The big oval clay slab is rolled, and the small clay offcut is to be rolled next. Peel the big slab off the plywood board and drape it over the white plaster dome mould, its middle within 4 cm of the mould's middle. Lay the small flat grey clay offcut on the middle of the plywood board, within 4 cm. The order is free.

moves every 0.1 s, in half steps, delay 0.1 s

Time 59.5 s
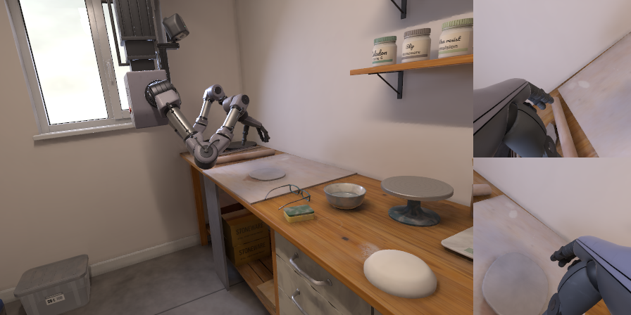C514 R517567593500600500592500540096t515488623i526605624m505606625r484606622l460602603e463564523 L495550679500600500408500460096t515512623i526395624m505394625r484394622l460398603e427568660

hold
B499497500
B495488500
B491475500
B486462499
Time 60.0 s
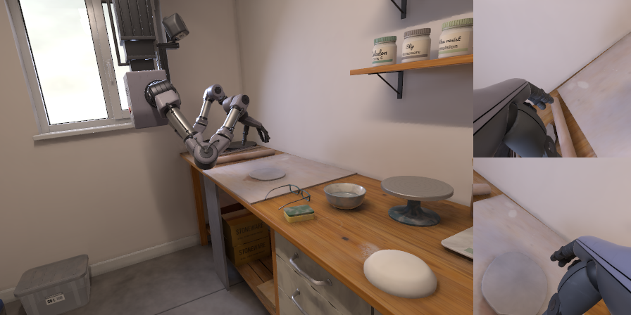C514 R517567588500600500592500540096t515488623i526605624m505606625r484606622l460602603e463564518 L495550675500600500408500460096t515512623i526395624m505394625r484394622l460398603e427568655

B483453499
B480446499
B478441499
B478439499
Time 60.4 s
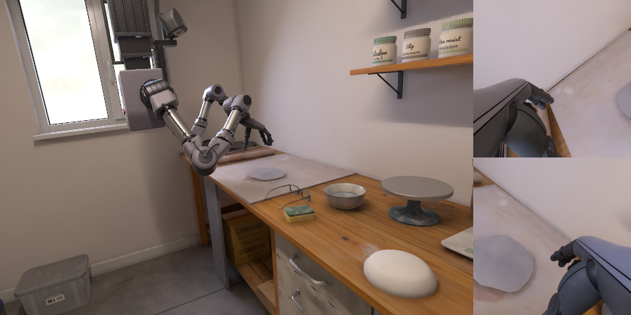C514 R518567564500600500592500540096t515488623i526605624m505606625r484606622l460602603e464564495 L497550651500600500408500460096t515512623i526395624m505394625r484394622l460398603e429568632

B478439499
B479444500
B481450500
B485459499
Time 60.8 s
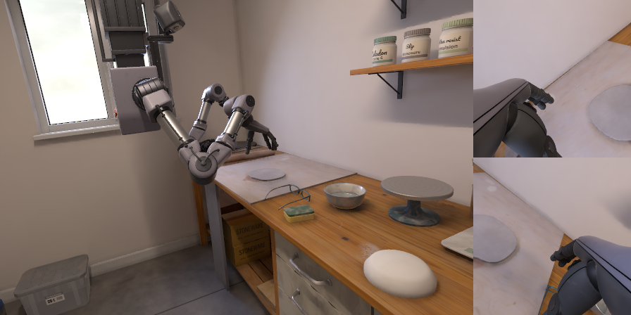C514 R520567538500600500592500540096t515488623i526605624m505606625r484606622l460602603e466564469 L499550625500600500408500460096t515512623i526395624m505394625r484394622l460398603e430568606

B489470499
B493482500
hold
hold
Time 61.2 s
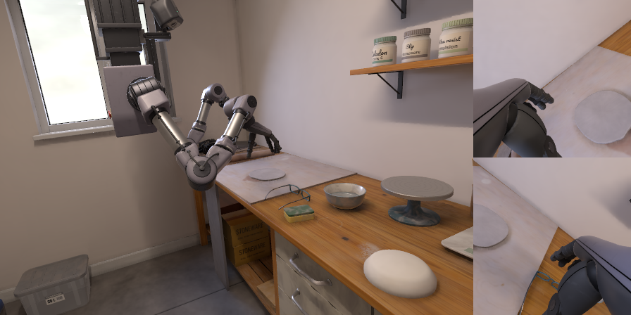C514 R520567528500600500592500540096t515488623i526605624m505606625r484606622l460602603e466564459 L499550615500600500408500460096t515512623i526395624m505394625r484394622l460398603e431568596

hold
hold
hold
hold
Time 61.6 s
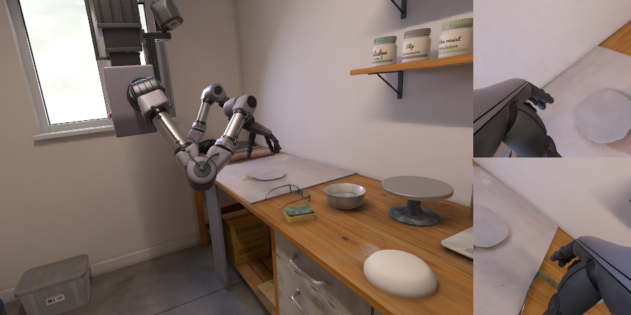C514 R520567529500600500592500540096t515488623i526605624m505606625r484606622l460602603e466564460 L499550616500600500408500460096t515512623i526395624m505394625r484394622l460398603e431568597

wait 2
L503504507504502501500
L507508514510504502500
L511514523514504503500
L516518532519506506500
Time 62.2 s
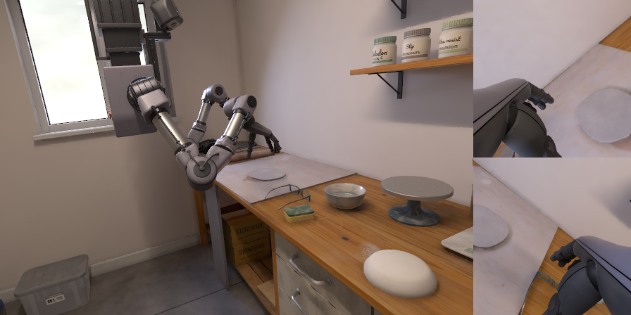C514 R520567529500600500592500540096t515488623i526605624m505606625r484606622l460602603e466564460 L501552619499600506407501462096t515512623i526395624m505394625r484394622l460398603e431568597

L517524543527510510500
L522528552532512511500
L522534560538514514500
L522536568545518518500
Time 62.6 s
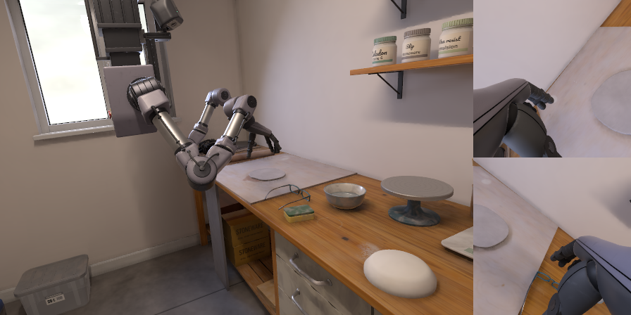C514 R520567529500600500592500540096t515488623i526605624m505606625r484606622l460602603e466564460 L504557630492596528405500470096t515512623i526395624m505394625r484394622l460398603e430568599

L522540578550522523500
L519540584555524528500
L519542592562526534500
L517538594567530541500
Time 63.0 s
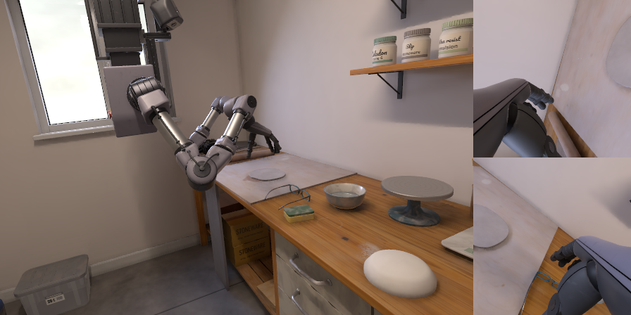C514 R520567529500600500592500540096t515488623i526605624m505606625r484606622l460602603e466564460 L508565649482574564402489485096t515512623i526395624m505394625r484394622l460398603e428570602

L517534594572534548500
L516530596578538558500
L511518590584536565500
L502494584596534570500
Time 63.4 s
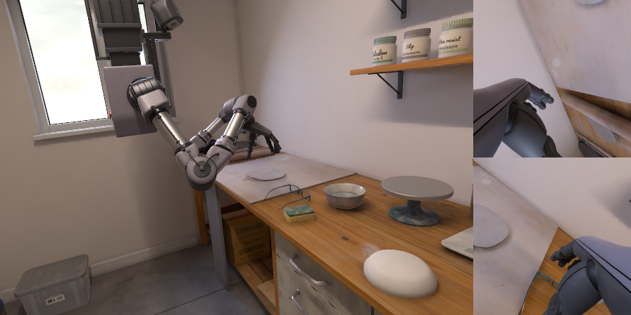C514 R520567529500600500592500540096t515488623i526605624m505606625r484606622l460602603e466564460 L512569670482522596411455493096t515512623i526395624m505394625r484394622l460398603e426571604

L497468571606532576500
L498450547611528581500
L508448518612524587500
L521458486615524594500
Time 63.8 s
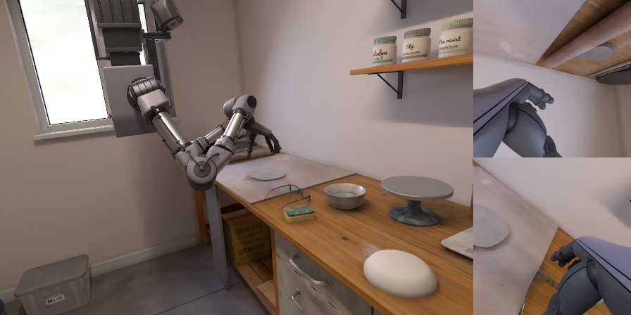C514 R520567529500600500592500540096t515488623i526605624m505606625r484606622l460602603e466564460 L513557680513445582443428460096t515512623i526395624m505394625r484394622l460398603e419575604

L540464457620526597500
L559456435615528584500
L572436421605532563500
L573422407602534550500
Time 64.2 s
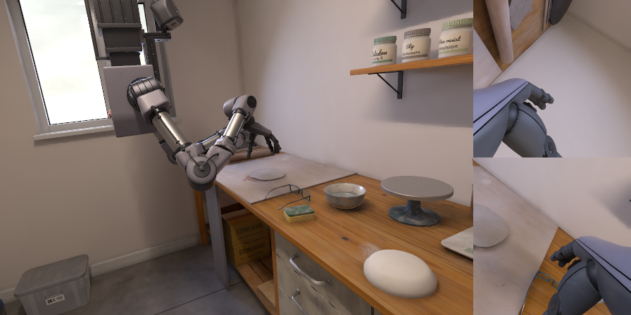C514 R520567529500600500592500540096t515488623i526605624m505606625r484606622l460602603e466564460 L527546666566426515469455416096t515512623i526394624m505394625r484394622l460398603e415577604

L562430401600532540500
L558452394606530539500
L562484395612526540500
L562516403616524543500
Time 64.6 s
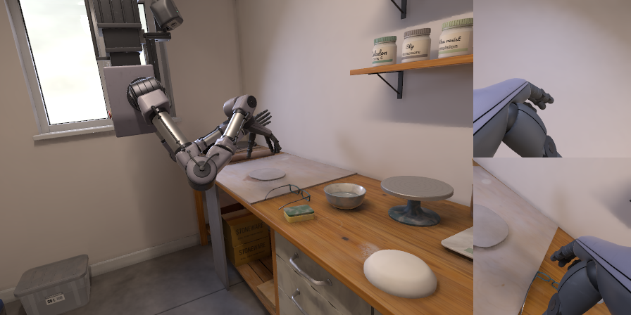C514 R520567529500600500592500540096t515488623i526605624m505606625r484606622l460602603e466564460 L540538642580461455456511411096t515512623i526394624m505394625r484394622l460398603e419575607

L555546418614524543500
L541564431611524544500
L527574453603524543500
L513576470595524543500
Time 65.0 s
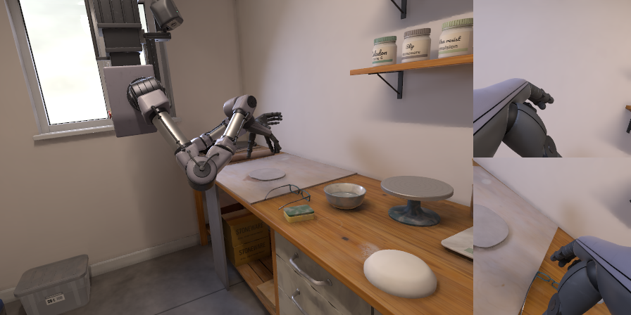C514 R520567529500600500592500540096t515488623i526605624m505606625r484606622l460602603e466564460 L549553627572530438433552447096t515512623i526394624m505394625r484394622l460398603e427570609

L499576487589526542500
L485570501581528540500
L477562513571528540500
L471552520563526538500
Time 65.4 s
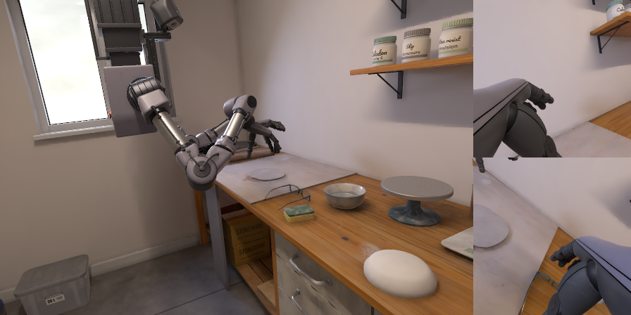C514 R520567529500600500592500540096t515488623i526605624m505606625r484606622l460602603e466564460 L546570627545580460412547494096t515512623i526394624m505394625r484394622l460398603e434564610

L466542525558524537500
L462532527550524533500
L462524527542522532500
L464516525534518530500
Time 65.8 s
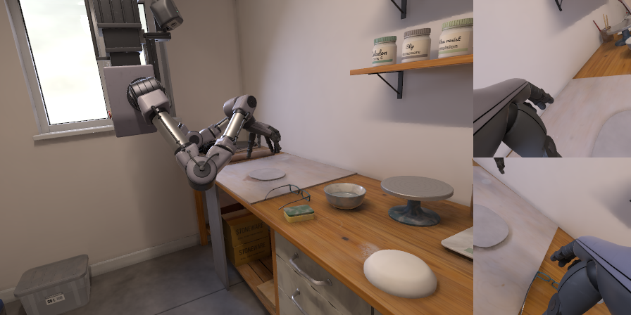C514 R520567529500600500592500540096t515488623i526605624m505606625r484606622l460602603e466564460 L537579634518598489405521524096t515512623i526394624m505394625r484394622l460398603e439560610

L469508522528516524500
L471506520522514521500
L476504517517510518500
L483502511512506513500
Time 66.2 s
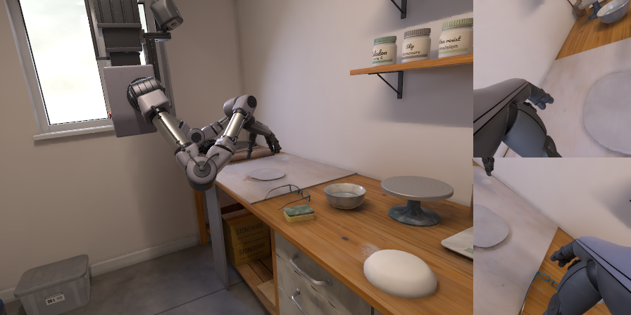C514 R520567529500600500592500540096t515488623i526605624m505606625r484606622l460602603e466564460 L530580639503600504406501535096t515512623i526394624m505394625r484394622l460398603e441557610

L490500506509504508500
hold
hold
hold
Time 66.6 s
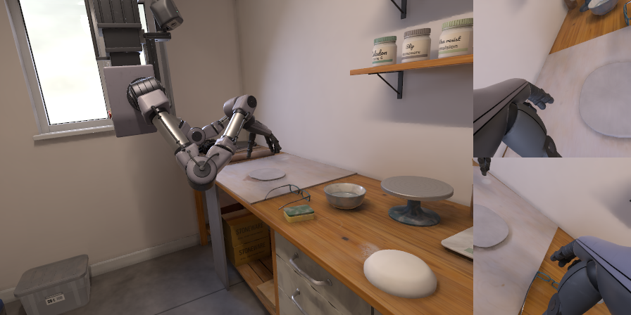C514 R520567529500600500592500540096t515488623i526605624m505606625r484606622l460602603e466564460 L529580640499600508407497536096t515512623i526394624m505394625r484394622l460398603e442557610

hold
R499500504502500500500
R499502512507500504500
R500504520513500507500
R500506531519500508500
R502504539527500510500
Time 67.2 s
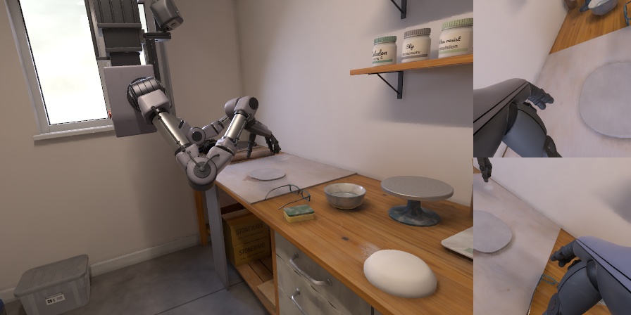C514 R520568534496600509592500540096t515488623i526605624m505606625r484606622l460602603e466565461 L529580640499600508407497536096t515512623i526394624m505394625r484394622l460398603e442557610

R500504549534500515500
R500502555539502519500
R501498564546506522500
R504492568553508528500
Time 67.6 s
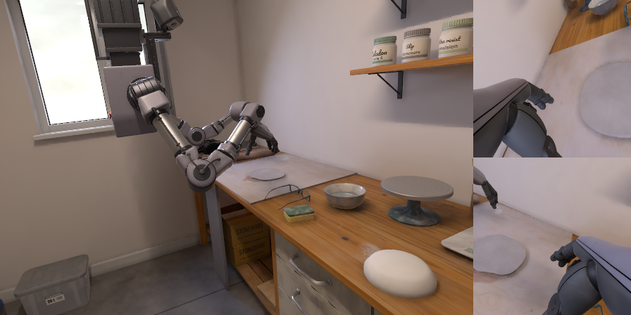C514 R519568546484592535592501538096t515488623i526605624m505606625r484606622l460602603e464568465 L529580640499600508407497536096t515512623i526394624m505394625r484394622l460398603e442557610

R507484571561512531500
R512474570566516537500
R518464567572518544500
R526450561577522549500
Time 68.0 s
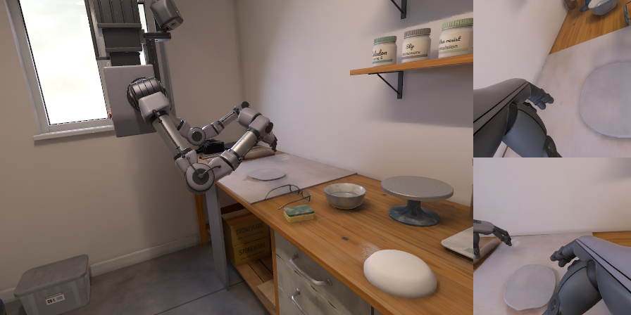C514 R521561562469559574594510532096t515488623i526605624m505606625r484606622l460602603e461572472 L529580640499600508407497536096t515512623i526394624m505394625r484394622l460398603e442557610

R534438550582524555500
R541428537588524558500
R549424519589524562500
R559424500590524568500
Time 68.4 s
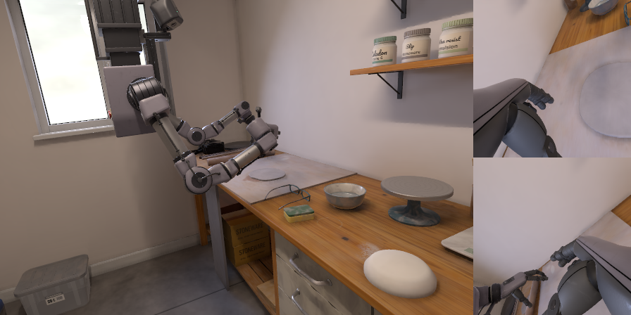C514 R530544571472491596590532529096t515488623i526605624m505606625r484606622l460602603e458577482 L529580640499600508407497536096t515512623i526394624m505394625r484394622l460398603e442557610

R572436481591524573500
R584456463594524577500
R595482447597524582500
R597508429596526584500
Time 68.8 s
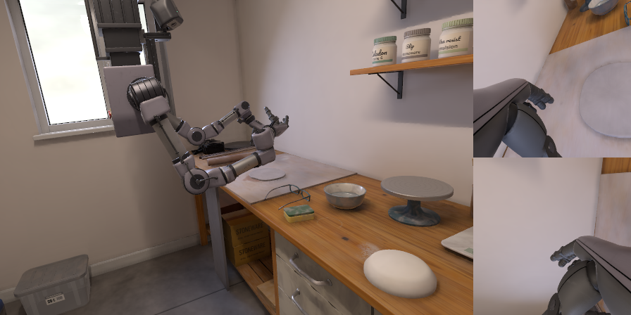C514 R548532563510428569572553545096t515488623i526605624m505606625r484606622l460602603e453580494 L529580640499600508407497536096t515512623i526394624m505394625r484394622l460398603e442557610

R588524413591528579500
R573536399585530571500
R556544391576530567500
R542554390571528568500
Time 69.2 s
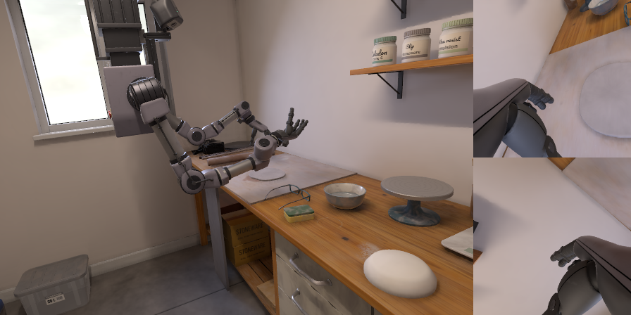C514 R566539541561422513554552566096t515488623i526605624m505606625r484606622l460602603e448582500 L529580640499600508407497536096t515512623i526394624m505394625r484394622l460398603e442557610

R529564404565524567500
R519576430561518570500
R514580456558512574500
R507572487550506572500
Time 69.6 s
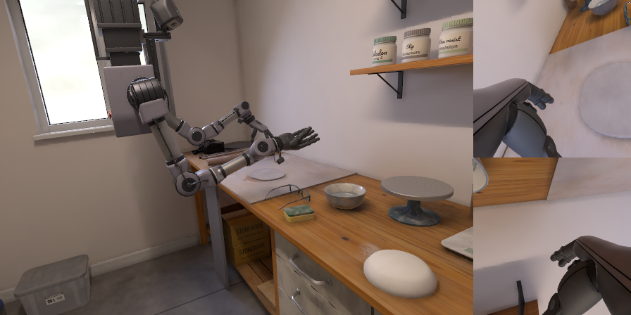C514 R573556524590464477538543582096t515488623i526605624m505606625r484606622l460602603e444583500 L529580640499600508407497536096t515512623i526394624m505394625r484394622l460398603e442557610

R504564501544506571500
R497554516539502568500
R486548526535498567500
R475540531529496566500
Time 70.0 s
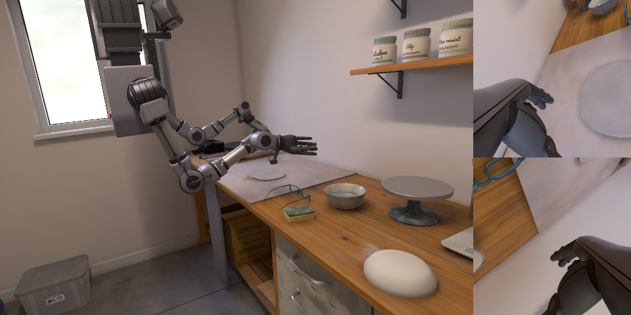C514 R572571526594518472521532592096t515488623i526605624m505606625r484606622l460602603e450581502 L529580640499600508407497536096t515512623i526394624m505394625r484394622l460398603e442557610

R463532537525494565500
R452524541521490562500
R441516538518488561500
R433508535512486560500
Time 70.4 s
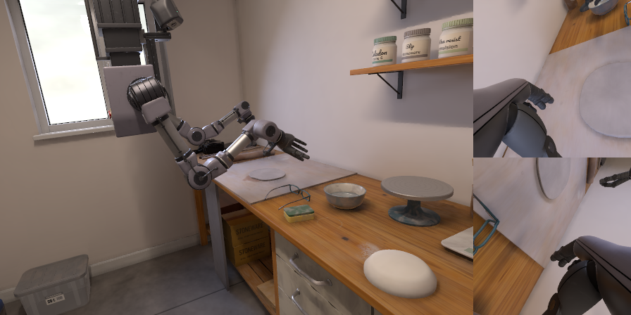C514 R561578535578561484502523597096t515488623i526605624m505606625r484606622l460602603e457578504 L529580640499600508407497536096t515512623i526394624m505394625r484394622l460398603e442557610

R430500530506484557500
R431492524503484554500
R431488524500488555500
R453488537504502556500
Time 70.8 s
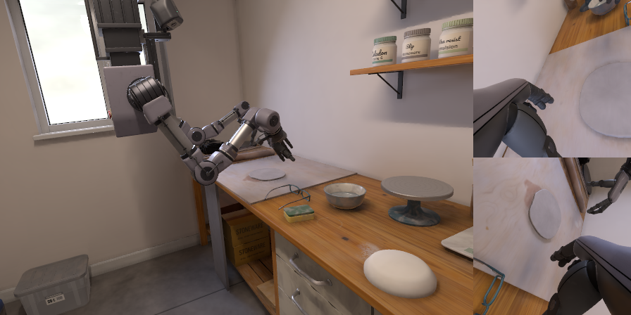C514 R545578541549587493484517597096t515488623i526605624m505606625r484606622l460602603e464574506 L529580640499600508407497536096t515512623i526394624m505394625r484394622l460398603e442557610

R494494558508524547500
R528502571511538535500
R541508576511540525500
R541510568511536517500
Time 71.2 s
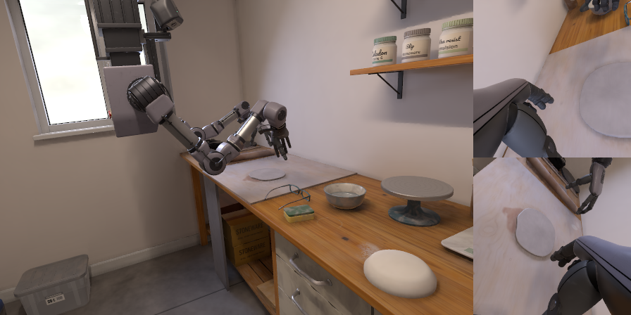C514 R547579555522597492502508600096t515488623i526605624m505606625r484606622l460602603e471567518 L529580640499600508407497536096t515512623i526394624m505394625r484394622l460398603e442557610

R535508565508532512500
R528506561506530510500
R524502558505526507500
R520502551505522507500
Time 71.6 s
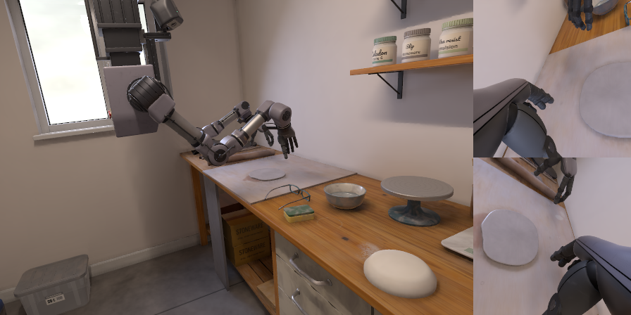C514 R552580567511599493523504597096t515488623i526605624m505606625r484606622l460602603e473561528 L529580640499600508407497536096t515512623i526394624m505394625r484394622l460398603e442557610

R515502544503518505500
R510502537503514503500
R507502532502512502500
R507500524502510502500
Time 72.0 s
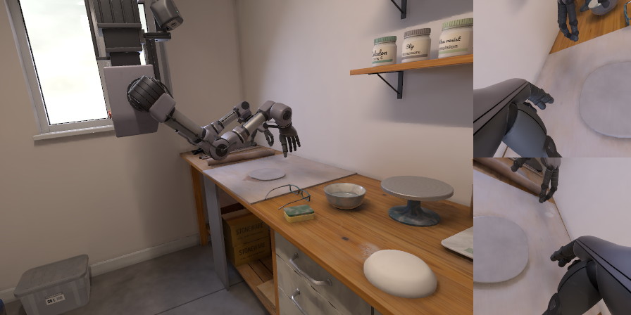C514 R555580576506600494534504594096t515488623i526605624m505606625r484606622l460602603e474558534 L529580640499600508407497536096t515512623i526394624m505394625r484394622l460398603e442557610

R504500517
R502500511500502500500
R501500504500502500500
hold
